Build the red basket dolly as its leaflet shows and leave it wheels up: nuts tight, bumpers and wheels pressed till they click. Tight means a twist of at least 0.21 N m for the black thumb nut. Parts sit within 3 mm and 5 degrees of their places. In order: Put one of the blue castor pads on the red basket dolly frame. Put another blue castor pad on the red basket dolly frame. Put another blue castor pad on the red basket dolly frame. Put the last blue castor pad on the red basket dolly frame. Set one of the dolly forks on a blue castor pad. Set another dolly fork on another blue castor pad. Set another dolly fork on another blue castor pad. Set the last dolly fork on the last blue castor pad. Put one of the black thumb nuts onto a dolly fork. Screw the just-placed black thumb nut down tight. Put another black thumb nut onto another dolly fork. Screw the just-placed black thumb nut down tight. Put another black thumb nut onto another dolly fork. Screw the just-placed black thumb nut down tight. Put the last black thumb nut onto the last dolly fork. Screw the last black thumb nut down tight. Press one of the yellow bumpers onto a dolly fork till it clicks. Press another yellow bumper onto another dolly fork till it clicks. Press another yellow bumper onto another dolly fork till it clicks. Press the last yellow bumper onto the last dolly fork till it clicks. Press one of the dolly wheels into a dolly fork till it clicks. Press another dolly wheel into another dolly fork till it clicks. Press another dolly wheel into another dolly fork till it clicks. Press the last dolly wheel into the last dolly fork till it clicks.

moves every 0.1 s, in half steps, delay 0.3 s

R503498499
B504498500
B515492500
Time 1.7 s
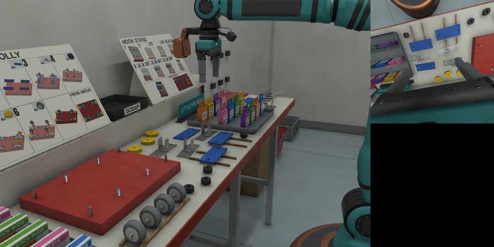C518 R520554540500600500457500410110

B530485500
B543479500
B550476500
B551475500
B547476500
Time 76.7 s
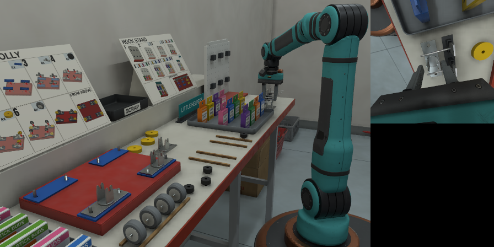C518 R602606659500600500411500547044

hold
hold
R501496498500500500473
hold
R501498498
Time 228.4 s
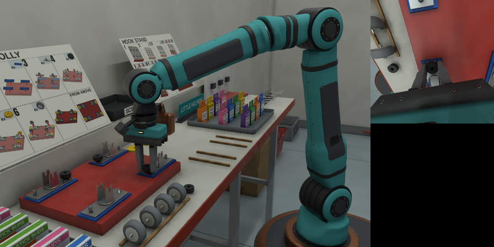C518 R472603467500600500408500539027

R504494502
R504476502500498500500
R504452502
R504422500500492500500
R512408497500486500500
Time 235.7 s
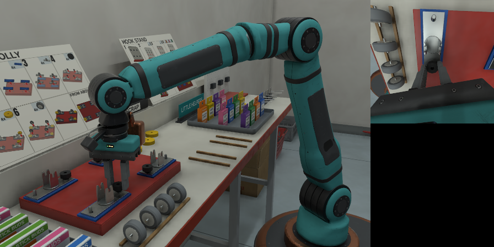C518 R457601438500600501409500541027

R502502501500470500509
R502502501500414500500
R504496502500378500500
R504494502500366500500
R504496502499362502500
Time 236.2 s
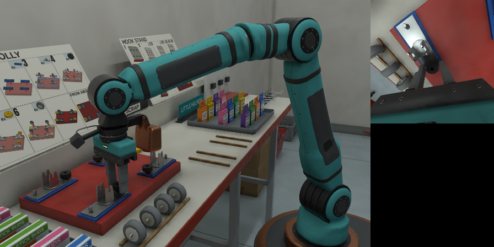C518 R457602438501600501418500558036

R502496501499362502500
R502496501500362500500
R502496501500364500500
R502498501500364500500
R502498501497364501500
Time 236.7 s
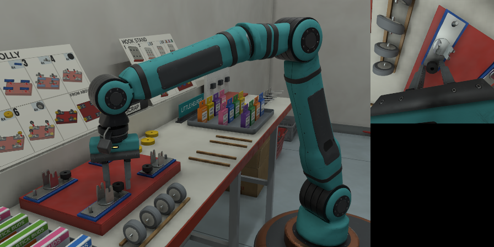C518 R457602438500600501413500451036

R504496502499364502500
R504496502500364500500
R504496500500362500500
R502498501500362500500
R502498501498362499500
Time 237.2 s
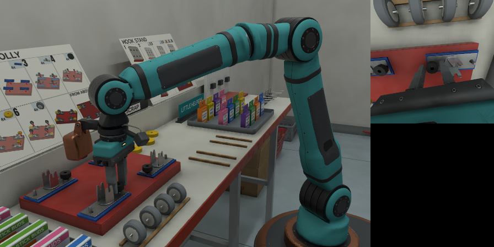C518 R457602438500600500487500401036

R502496501498364499500
R502496501498364499500
R502496501498364499500
R502496501500364500500
R502496501500364500500
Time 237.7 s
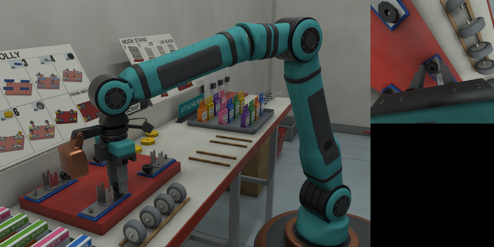C518 R457602438500600500579500439036

R502498501500364500500
R504498502498362499500
R504498502498362499500
R502496501498364499500
R502496501500364500500
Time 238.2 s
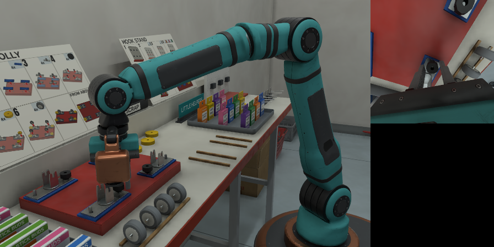C518 R457602438500600500589500546036

R502496501500364500500
R502498501500362500500
R502496501500370500500
R502498501500406500500
R503496499502458501481
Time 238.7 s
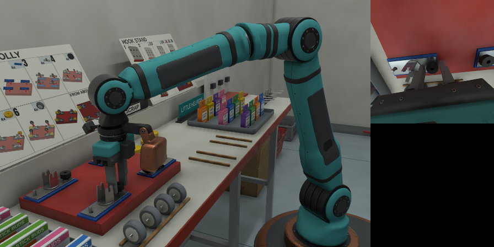C518 R457602438501600500516500599036

R504498500502530501500
R504496502500586500500
R502498501500624500500
R502498501500636500500
R502498501500640500500
